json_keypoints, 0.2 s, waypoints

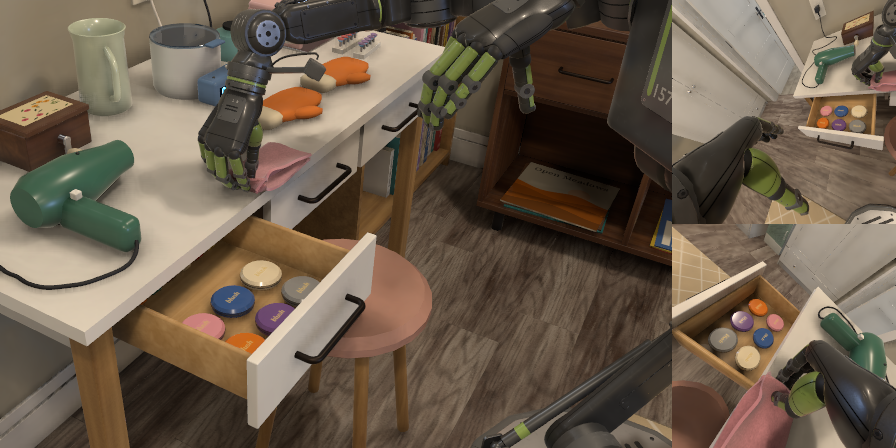R 559 -362 135, -11 -13 -99, 66 73 -17, 6, tips 15 28 125, 21 49 125, 4 49 126, -13 48 122, -28 49 109. L 359 -50 385, 0 0 -100, -100 0 0, 96, tips 15 12 123, 21 -106 124, 4 -106 125, -13 -107 122, -28 -104 102. Camera 728 600 706, -26 -79 -55, -96 28 5
{"right": {"points": [572.6, -347.0, 253.0, 550.7, -371.8, 136.9, 567.7, -352.9, 132.5], "thumb": [14.9, 28.5, 124.5], "index": [21.0, 49.5, 125.2], "middle": [3.6, 49.0, 126.1], "ring": [-12.6, 47.9, 122.1], "little": [-28.1, 49.1, 109.3]}, "left": {"points": [358.7, -50.3, 504.7, 300.7, -50.1, 384.7, 416.7, -50.0, 384.7], "thumb": [15.0, 12.0, 123.1], "index": [21.1, -105.6, 124.2], "middle": [3.9, -106.2, 125.3], "ring": [-12.6, -106.9, 121.5], "little": [-28.1, -104.4, 102.2]}}

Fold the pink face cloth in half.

{"right": {"points": [563.3, -357.7, 264.6, 550.3, -372.1, 145.8, 563.7, -357.4, 144.2], "thumb": [16.8, 46.3, 119.7], "index": [20.6, 42.0, 122.5], "middle": [4.4, 43.3, 123.3], "ring": [-12.5, 47.7, 121.8], "little": [-28.0, 49.0, 109.3]}, "left": {"points": [359.0, -50.5, 504.5, 301.0, -50.5, 384.5, 417.0, -50.4, 384.6]}}
